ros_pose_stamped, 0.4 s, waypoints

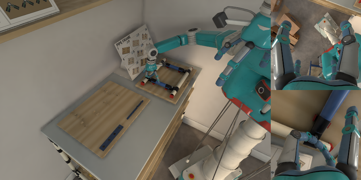R 253 -629 861, -3 6 -100, 98 21 -2, 0, tips 0 -6 108, 83 0 119, 0 4 107, -80 0 120. L 417 -18 1391, 0 0 -100, 0 -100 0, 126, tips 0 73 123, 73 0 123, 0 -73 123, -73 0 123. Base. Camera 770 129 1616, -33 -64 -70, -89 45 0
right_pose: {position: {x: 0.2526, y: -0.6288, z: 0.8610}, orientation: {x: -0.628, y: -0.778, z: -0.011, w: 0.031}}
right_gripper: {position: 0.0000}
right_thumb: {thumb_x: 0.0000, thumb_y: -0.0059, thumb_z: 0.1079}
right_index: {index_x: 0.0833, index_y: 0.0000, index_z: 0.1186}
right_middle: {middle_x: 0.0000, middle_y: 0.0045, middle_z: 0.1068}
right_ring: {ring_x: -0.0798, ring_y: 0.0000, ring_z: 0.1200}
left_pose: {position: {x: 0.4172, y: -0.0176, z: 1.3905}, orientation: {x: -1.000, y: 0.000, z: 0.002, w: 0.001}}
left_gripper: {position: 0.1261}
left_thumb: {thumb_x: 0.0000, thumb_y: 0.0727, thumb_z: 0.1231}
left_index: {index_x: 0.0728, index_y: 0.0000, index_z: 0.1231}
left_middle: {middle_x: 0.0000, middle_y: -0.0728, middle_z: 0.1231}
left_ring: {ring_x: -0.0728, ring_y: 0.0000, ring_z: 0.1231}
base: {forward: 0.0000, left: 0.0000, turn_left: 0.000}

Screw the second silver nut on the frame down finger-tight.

right_pose: {position: {x: 0.2522, y: -0.6292, z: 0.8602}, orientation: {x: -0.198, y: -0.979, z: -0.026, w: 0.025}}
right_gripper: {position: 0.0049}
right_thumb: {thumb_x: 0.0000, thumb_y: -0.0089, thumb_z: 0.1108}
right_index: {index_x: 0.0933, index_y: 0.0000, index_z: 0.1106}
right_middle: {middle_x: 0.0000, middle_y: 0.0095, middle_z: 0.1108}
right_ring: {ring_x: -0.0947, ring_y: 0.0000, ring_z: 0.1099}
left_pose: {position: {x: 0.4172, y: -0.0177, z: 1.3904}, orientation: {x: -1.000, y: 0.000, z: 0.002, w: 0.001}}
base: {forward: 0.0000, left: -0.0001, turn_left: 0.000}
